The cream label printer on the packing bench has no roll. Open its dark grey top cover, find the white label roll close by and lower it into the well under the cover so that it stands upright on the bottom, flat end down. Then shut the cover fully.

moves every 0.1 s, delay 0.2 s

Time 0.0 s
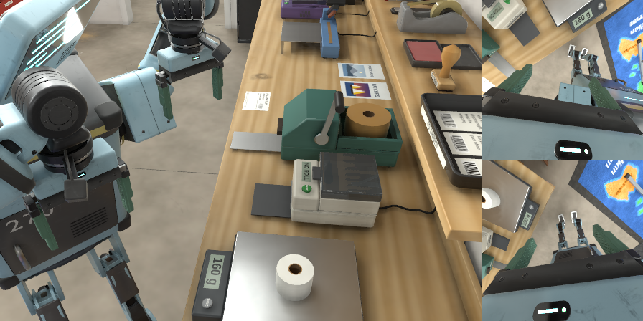C539 R437621358500600500421500439110e378599322 L470617436500600500421500439110e467577511

hold
L504503502500499499500e506505502
L510508504499497498492e515514505
L520517508498493496500e519523511
L530525513496489494494e517531518
L536530516495487493500e513536521
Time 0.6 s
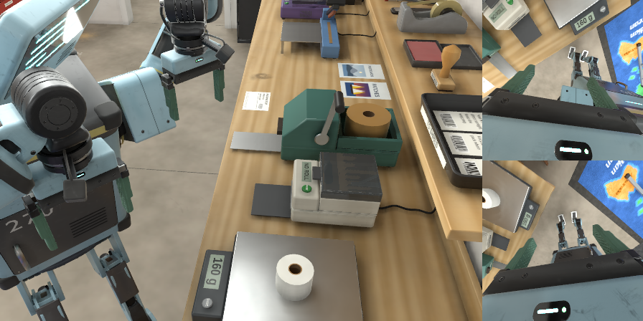C539 R437621358500600500421500439110e378599322 L473619437502600499423501436102e470580512

L539532518496486492494e511539521
L540533517496486492500e507538519
L541532516496486491494e499532519
L541532517496486491500e490523519
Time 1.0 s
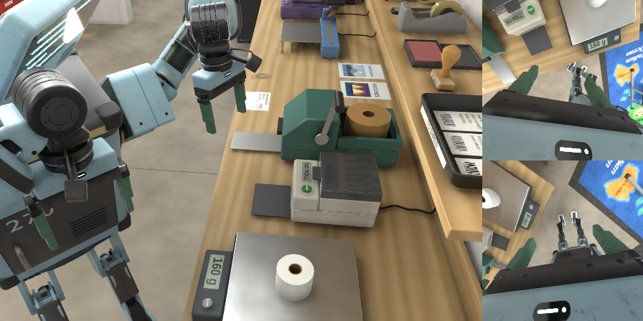C539 R437621358500600500421500439110e378599322 L489632444513599494437503422090e477595521

L540532518496486491494e483514517
L540531518496486491500e481508515
L540532518496486491494e483504511
L540532518495486491500
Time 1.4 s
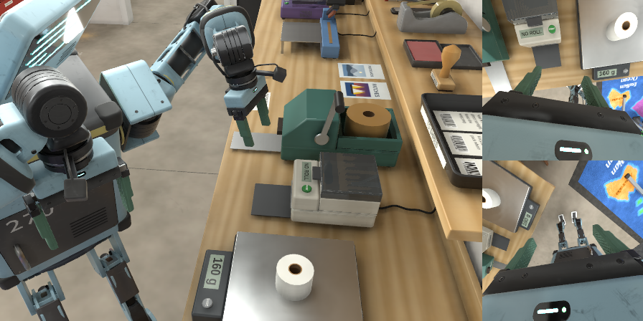C539 R437621358500600500421500439110e378599322 L507647451526596492455504411078e474606528

L540533519495486491495
L540533519496486492500
L538533517496487493500
L532532512497491494500
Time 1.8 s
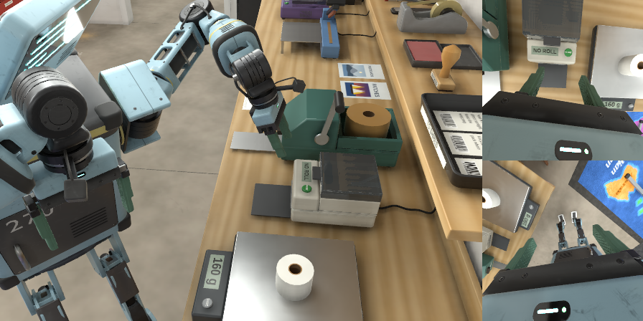C539 R437621358500600500421500439110e378599322 L524661458539592492475502403067e468608532

L524528507499495496500
L515520503
L507512501500499499503
L503505501
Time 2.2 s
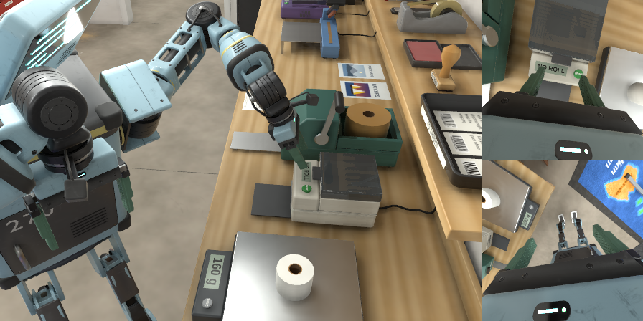C539 R438621358500600500421500439110e378599322 L536674462546589494486500401067e471609531

L501501501500500500496
hold
hold
L500500500
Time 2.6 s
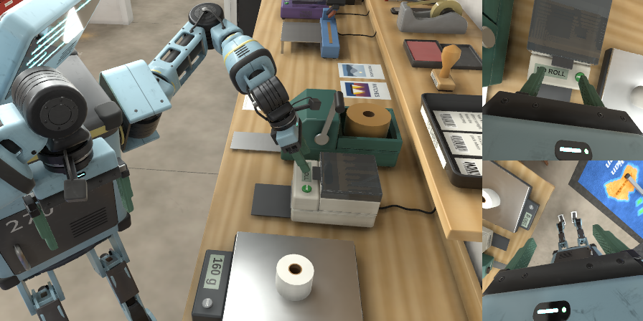C539 R437621358500600500421500439110e378599322 L537676462546589494486500401066e473610530

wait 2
L503506500
L508512499
L512518498
L514522498e514511495
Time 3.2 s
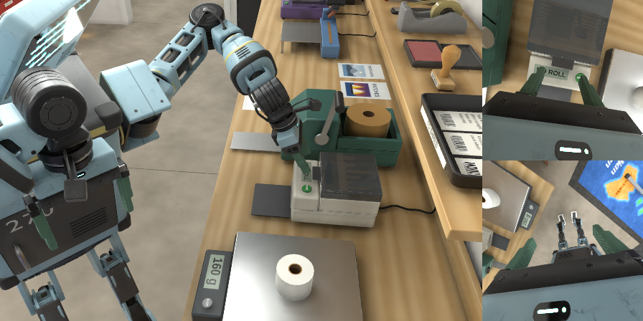C539 R437621358500600500421500439110e378599322 L538678462546588494486500401066e473610530

L512519499
L507514500
L503507500
hold
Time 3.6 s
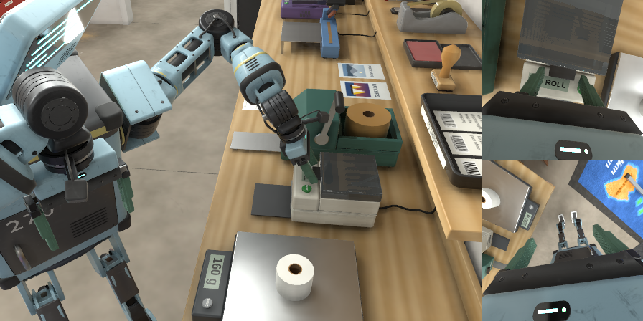C539 R438621358500600500421500439110e378599322 L544686462546589494486500401066e478614528

L500500500
L500500500500499500479
hold
L500501500
hold
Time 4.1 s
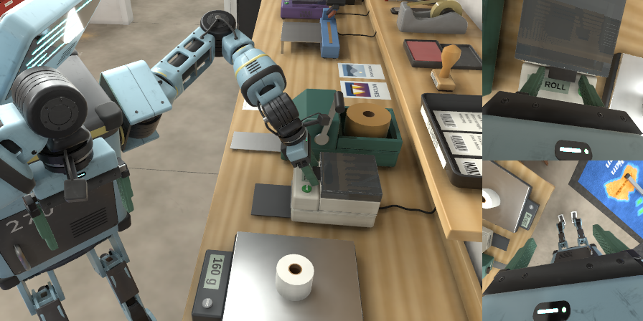C539 R437621358500600500421500439110e378599322 L544687462546589494487500401059e480614528

hold
hold
L501495499500501499500
L502488499499500498500
L506474498499500495500
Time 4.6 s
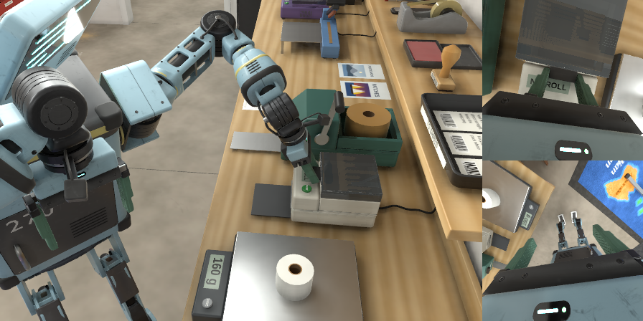C539 R437621358500600500421500439110e378599322 L544687462546589494487500401050e480614527

L511464497499500493500
L519457496498500491500e496500503
L526455496498500490500e501503501
L533457495498500490500e507505497
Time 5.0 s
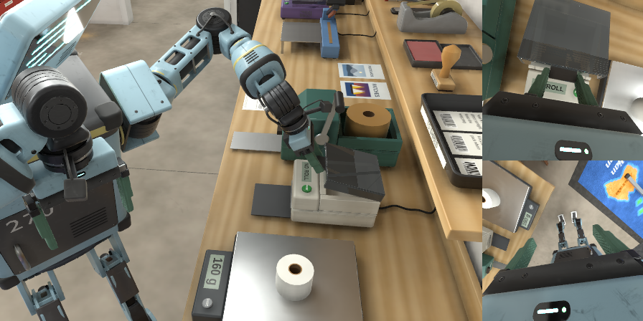C539 R437621358500600500421500439110e378599322 L547675462551586494487501401050e478612528

L537461494499500490500
L542467493498500490500
L546472492498500490500
L549479492499500490500
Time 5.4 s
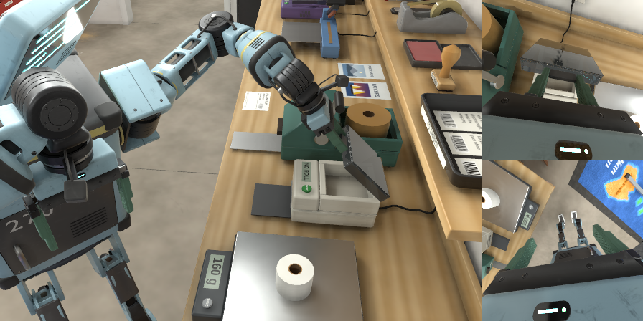C539 R437621358500600500421500439110e378599322 L561658460562578492487501401050e480614527

L551486492499500490500
L548493492498500490500
L544498492499500491500
L533501494499500494500
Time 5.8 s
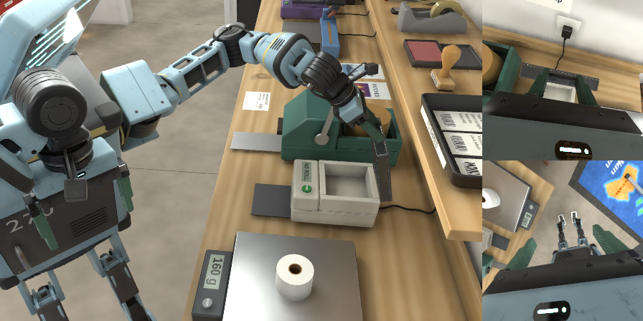C539 R437621358500600500421500439110e378599322 L582649457572569491487500401050e490619521

L522502496499500495518
L512501497
hold
L501500501
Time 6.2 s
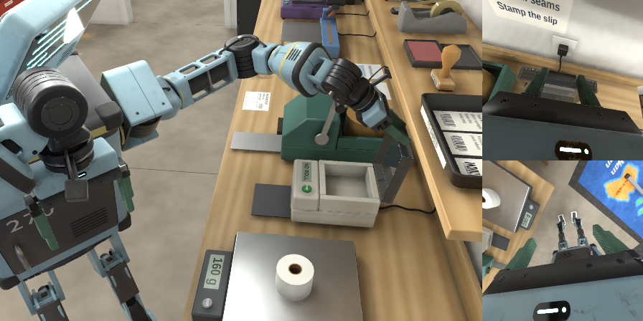C539 R438621358500600500421500439110e378599322 L594650455577563490487500401063e497625515

hold
hold
hold
L494495501500500500504
L486490501500500500514
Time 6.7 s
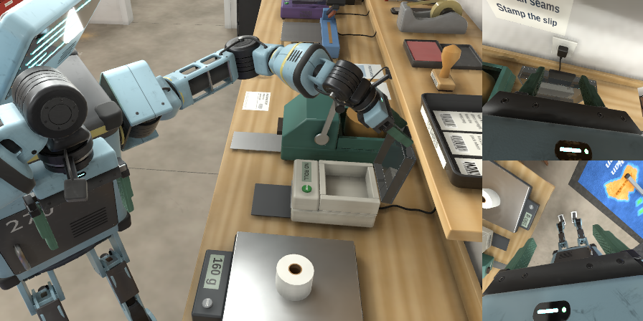C539 R437621358500600500421500439110e378599322 L595650455577563490487500401068e497626514

L473484498500501501500e489492511
L463484492501502502505
L461493481501503504500
L462506470502504506503
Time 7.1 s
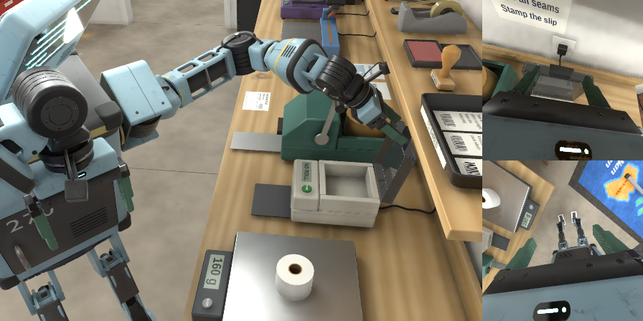C539 R438621358500600500421500439110e378599322 L589646455577563490487500401082e494623517

L465515463502505507500
L467518461502506507503
L468519461502506507500
L468519461502505508503
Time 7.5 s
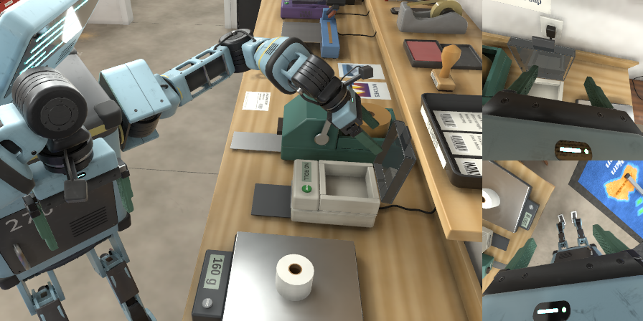C539 R437621358500600500421500439110e378599322 L572647444572568487481502402090e495623517

L469519461502505508500
L469520461502506507504
L468520462502506507500
L468518463502505507503
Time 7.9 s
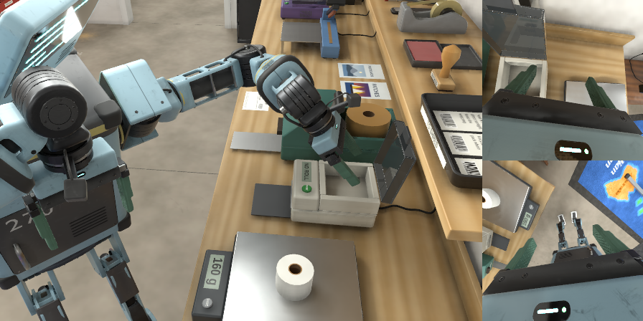C539 R437621358500600500421500439110e378599322 L558655427563576484473502404096e503631508

L468518462502505507500
L468519461503505507503e515522461
L467519461503506507500e512520460
L467519462502506507503e509520459
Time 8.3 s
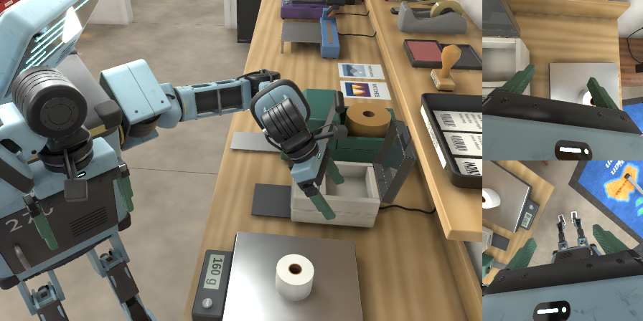C539 R437621358500600500421500439110e378599322 L544663410553583482465502406103e510642494

L468520463502505507500
L470522465502505507500
L479523474501504505500
L490524487
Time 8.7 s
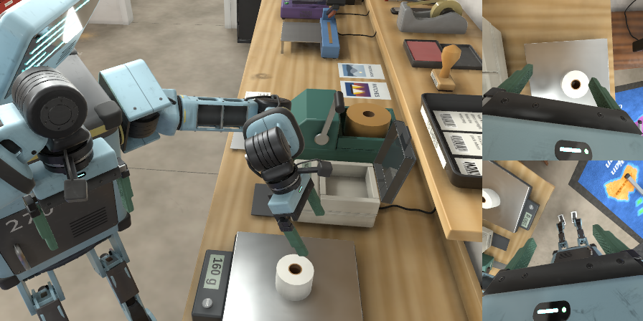C539 R437621358500600500421500439110e378599322 L530672394542589481457501410109e515651476

L496518496
L498509499
L500503500
hold
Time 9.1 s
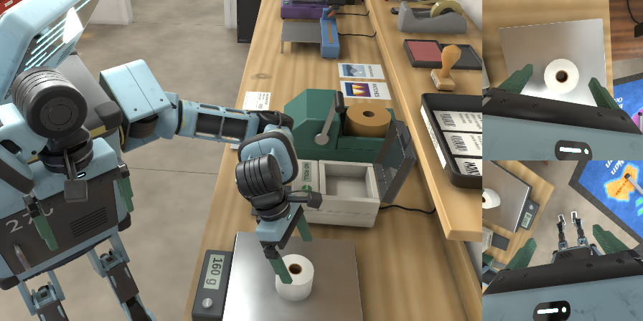C539 R437621358500600500421500439110e378599322 L524681386538591481454500411109e514656469

hold
hold
L500507500
L500515498
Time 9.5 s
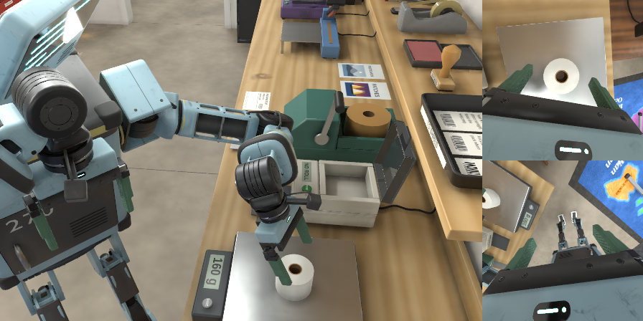C539 R437621358500600500421500439110e378599322 L524682386538590480454500411109e514657470

L500521497500501501500
L501522497500501500494
L500520499500500500500
L499515499
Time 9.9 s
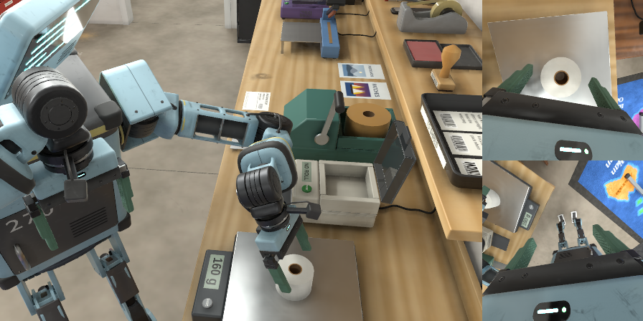C539 R437621358500600500421500439110e378599322 L524689386537591480453500412109e514658470

L500508500
hold
hold
L500500500500500500466
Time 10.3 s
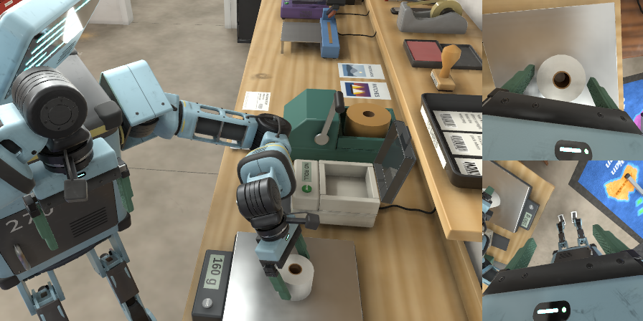C539 R437621358500600500421500439110e378599322 L524694385537591481454500411103e513661471

hold
hold
hold
hold
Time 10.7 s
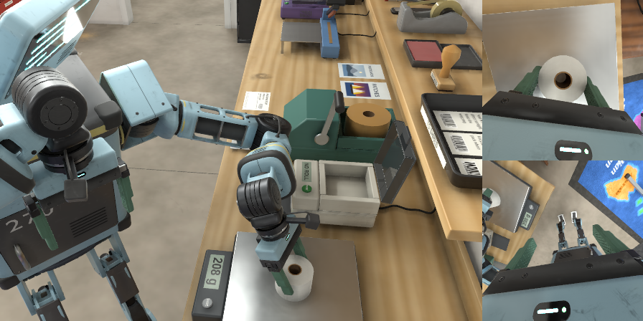C539 R437621358500600500421500439110e378599322 L524694385537591480454500411078e513660471

hold
L500492500
L500482500
L502466501
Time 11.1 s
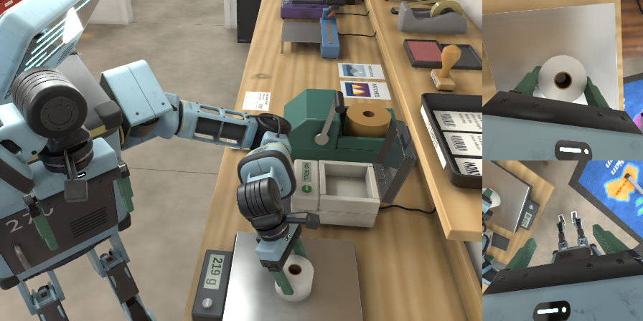C539 R437621358500600500421500439110e378599322 L524694385537591481454500411078e513660471

L504456505
L511459518500498500500
L518470531500495500500
L524485541500494500500
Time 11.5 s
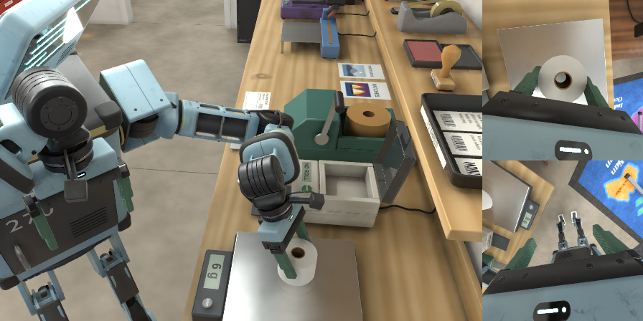C539 R437621358500600500421500439110e378599322 L525679387537591480454500411078e514656470

L526496546500494500500
L526500547500493500500
L526500546500493500500
L527501546500494500500
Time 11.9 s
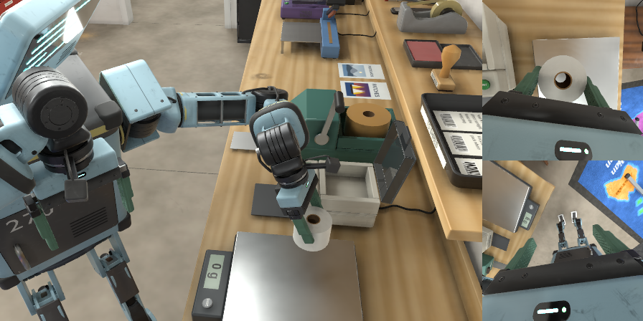C539 R438621358500600500421500439110e378599322 L536673405539591484462500408078e513648485

L527501547501494500500
L528501548501493500500
L528501547500493500500
L528500547500493500500
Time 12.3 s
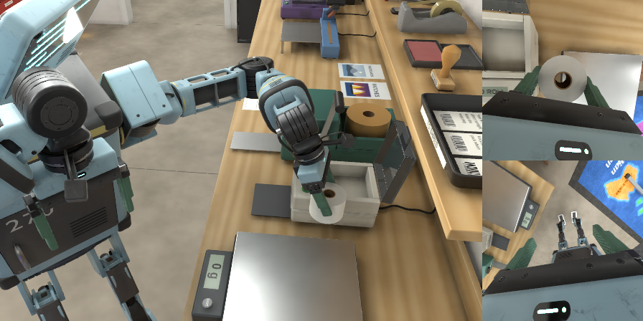C539 R438621358500600500421500439110e378599322 L547674425540591488471500404078e505635504

L528499548500493499500
L527500547500494499500e482482516
L525500544500494500500
L518500533500495500500
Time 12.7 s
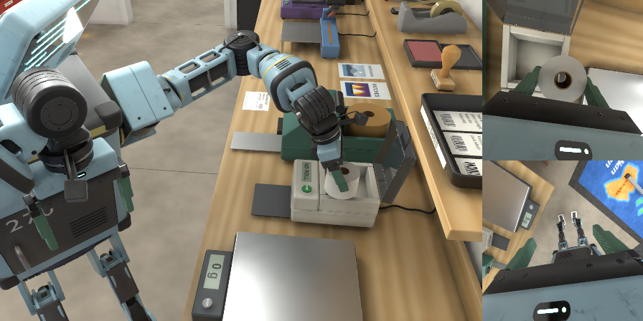C539 R437621358500600500421500439110e378599322 L560674446542591492481500402078e496623515

L511499521
L505500509501499500500
L501500502
L500500500
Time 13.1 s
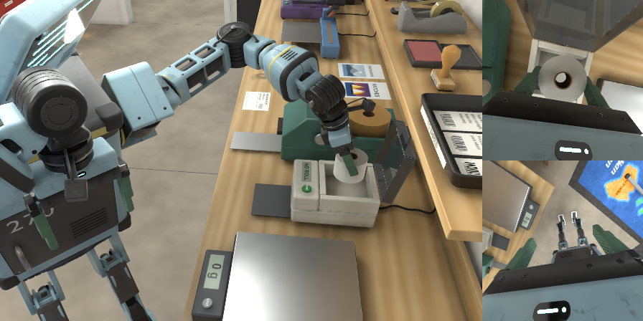C539 R437621358500600500421500439110e378599322 L567674459542591494486500401078e492619519

hold
L500500500
L500506500
L500515500
L499525500
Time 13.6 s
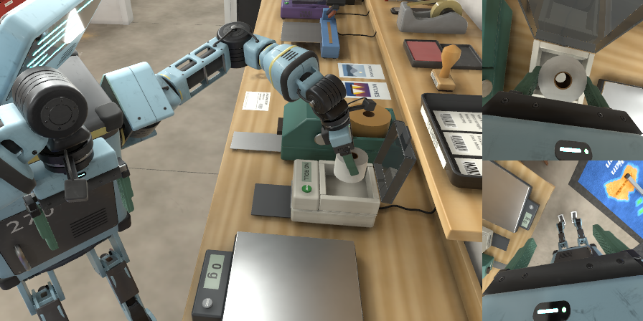C539 R437621358500600500421500439110e378599322 L567675459542591495487501401078e492619519

L499530500
L499527500
L499520499
L500514499
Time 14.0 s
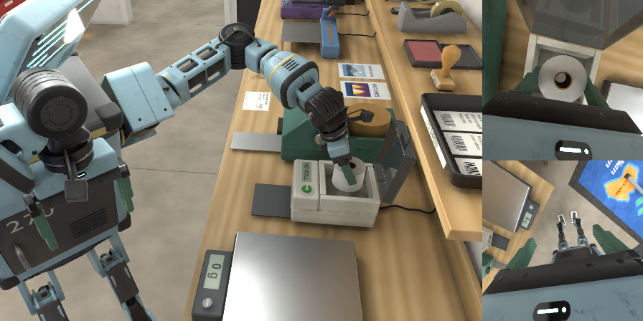C539 R438621358500600500421500439110e378599322 L567684459542591495487501401078e493619518

L500510500499500500515
L500506501
L500502501
hold
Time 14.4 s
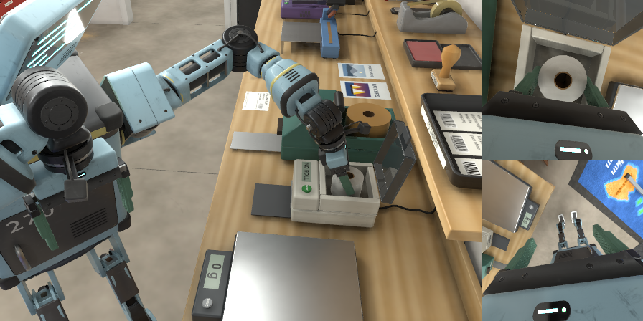C539 R438621358500600500421500439110e378599322 L567692459542591494487500401079e494621517

hold
hold
L500491500
L500480499500500500503
L502466500500500499500
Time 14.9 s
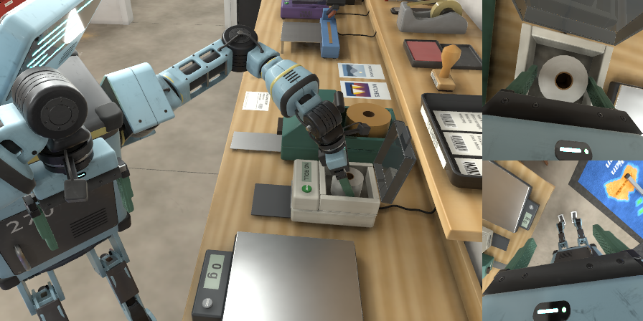C539 R438621358500600500421500439110e378599322 L567692459542591494487500401093e494621517

L505455499500500496489e495496505
L513449499499500490500e495498505
L522449497498500485485
L525453497498500483500
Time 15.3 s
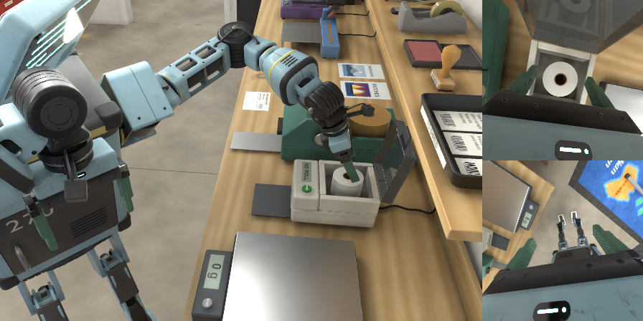C539 R437621358500600500421500439110e378599322 L569675458546588494487500401086e492619519

L528451496498500482492
L528452497498500481500
L529458496498500482500
L531480496498500487500
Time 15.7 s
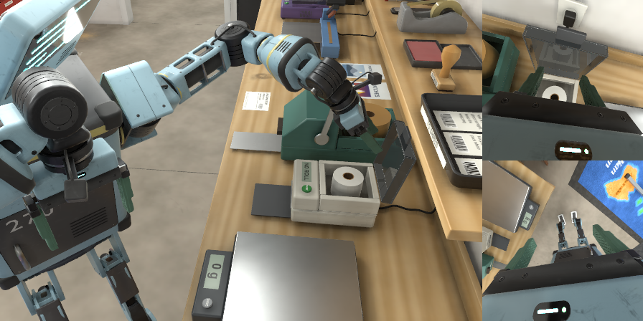C539 R437621358500600500421500439110e378599322 L580654457567574491487500401069e491618519

L532504496499500493500
L526514496
L517512497500500499503
L507506499
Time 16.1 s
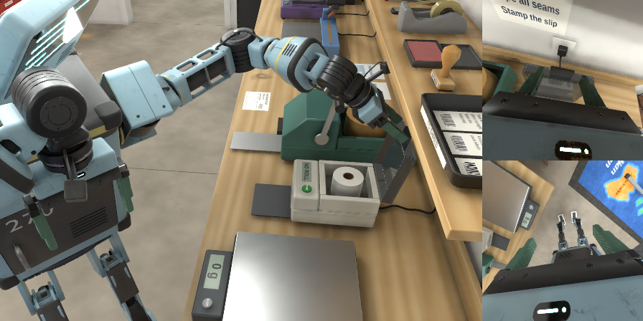C539 R437621358500600500421500439110e378599322 L593648455578562490487500401069e495621516

L501502500
L500501500500500500496
L500501500500500500473
hold
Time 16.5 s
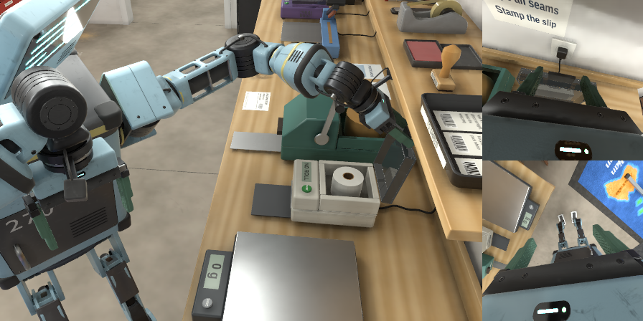C539 R437621358500600500421500439110e378599322 L596650455578561490487500401070e497624514

L501500501
hold
hold
hold
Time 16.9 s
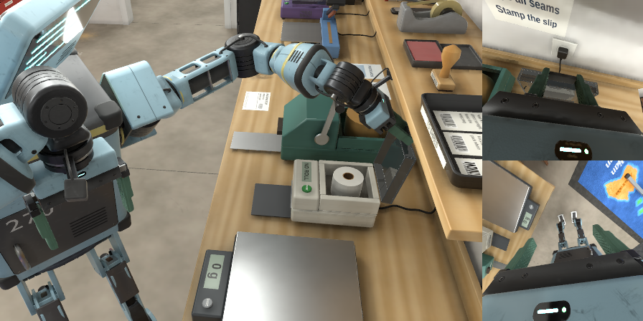C539 R437621358500600500421500439110e378599322 L596650455578562490487500401050e497624514

L494498500500500501500
L485497501500500503500
L470496503501500506500
L457498504501500508500e480483516
L449504505501500509500e476482518
